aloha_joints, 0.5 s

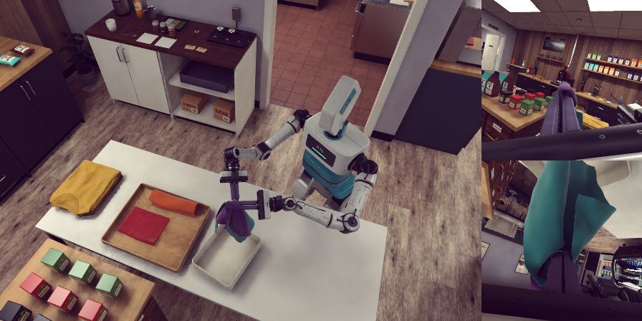R joints 71 -1 -9 60 54 -79 134, 707 9 375, 47 78 -42, -88 44 -18, 2. L joints 77 29 -64 84 10 -23 86, 743 37 451, 86 -49 14, -50 -76 40, 3. Torso joints 357. Base. Camera 1179 700 1721, -38 -52 -77, -80 59 -1
[1.350, 0.504, -1.123, 1.472, 0.174, -0.396, 1.496, 0.03, 1.246, -0.013, -0.162, 1.055, 0.949, -1.383, 2.344, 0.01, 0.357, 0.000, 0.000, 0.000]

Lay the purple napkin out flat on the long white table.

[1.380, 0.514, -1.155, 1.473, 0.197, -0.405, 1.472, 0.00, 1.197, 0.027, -0.192, 1.147, 0.995, -1.344, 2.011, 0.00, 0.357, 0.000, 0.000, 0.000]
